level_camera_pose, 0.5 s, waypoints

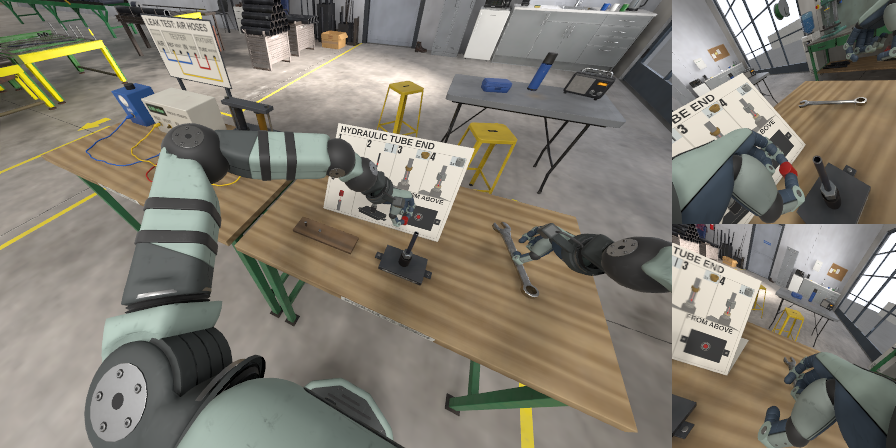R 390 405 276, -32 91 28, 65 0 76, 22, tips 14 16 91, 13 63 92, 6 37 62, -8 34 55. L 178 437 382, 29 91 -30, -71 0 -70, 5, tips 15 -25 90, 15 -50 92, 6 -37 55, -8 -35 49. Base. Head 25 49. Camera 612, 0 76 65, 100 0 0
R598601319468591528565500576022t500500500i500500500m500500500r500500500 L544609345529591470429500430005t500500500i500500500m500500500r500500500 B500500500 E500500

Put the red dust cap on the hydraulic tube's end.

Rm500500499r500500501 L549610342530591470429500430000t500498499i500504499m500500501r500500501
